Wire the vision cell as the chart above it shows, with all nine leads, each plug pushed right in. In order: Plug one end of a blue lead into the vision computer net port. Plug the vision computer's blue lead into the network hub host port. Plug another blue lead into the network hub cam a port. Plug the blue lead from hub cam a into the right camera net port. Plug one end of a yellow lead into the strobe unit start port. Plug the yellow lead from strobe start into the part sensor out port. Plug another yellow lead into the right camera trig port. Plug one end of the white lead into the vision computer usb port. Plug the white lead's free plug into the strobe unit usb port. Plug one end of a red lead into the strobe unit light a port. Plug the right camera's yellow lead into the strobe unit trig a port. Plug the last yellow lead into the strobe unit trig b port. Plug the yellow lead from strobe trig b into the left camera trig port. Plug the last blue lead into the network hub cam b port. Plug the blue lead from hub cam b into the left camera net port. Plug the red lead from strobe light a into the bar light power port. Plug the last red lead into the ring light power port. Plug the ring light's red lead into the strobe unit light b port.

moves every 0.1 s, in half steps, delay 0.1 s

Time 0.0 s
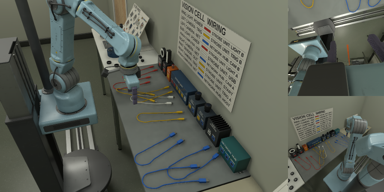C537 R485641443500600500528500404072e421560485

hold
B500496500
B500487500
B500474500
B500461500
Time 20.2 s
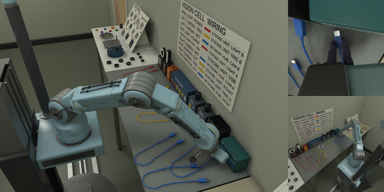C537 R576711418537589527560500420014e496611406

R504486470500518500500
R510492462500524500500
R513496459500526500500
R514496458500528500500
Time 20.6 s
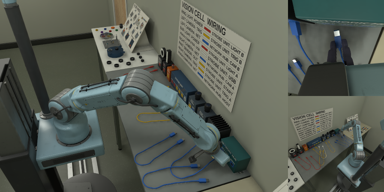C537 R577708411540589522548500412014e495610406

R514496460500526500500
R510498465500522500500
R509498475500516500500
R509498486500510500500
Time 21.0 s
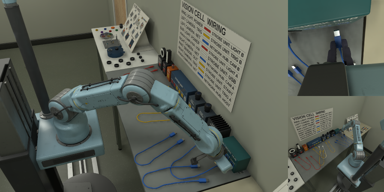C537 R579708404543589515533500406014e496610407

R509500494
R507500496
R504500499
hold
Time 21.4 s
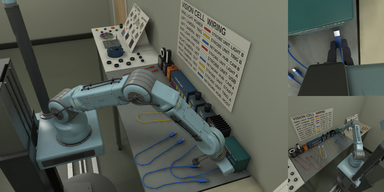C537 R581707401544589513529500404014e497611408

hold
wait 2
R501500501
R504500501499500499500
R506500503
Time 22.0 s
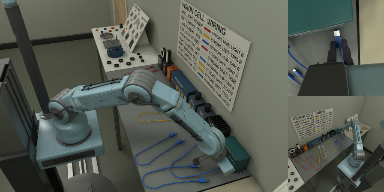C537 R582707402544589513529500404014e497611408

R506500503
R504498501
R504498501e504500510
R506498500
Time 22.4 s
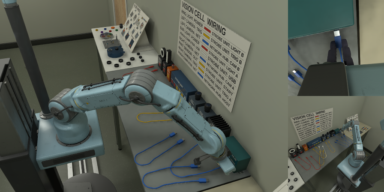C537 R583707402544589513529499404014e497611409

R507500501
R507500501
R508500503
R510500504
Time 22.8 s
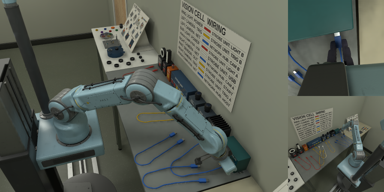C537 R584707402544589513529499404014e498612410

R510500504
R510500504
R513500504
R514500506
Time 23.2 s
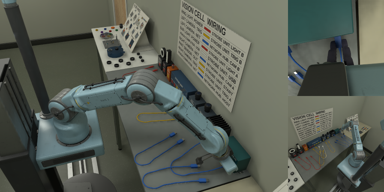C537 R585707402544589513529500404014e499613411

R514500506
R513500504
hold
hold
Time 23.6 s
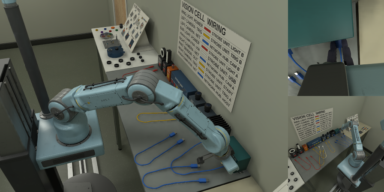C537 R586707403543589513529500404014e500614412

R506500503500500497500
R503500503
R500500500
R497500500
hold
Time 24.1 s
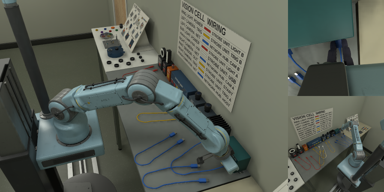C537 R586707403544589512528499404014e499613412

hold
R497498500501500501514
R499498501501500501508
R500500500500500500500
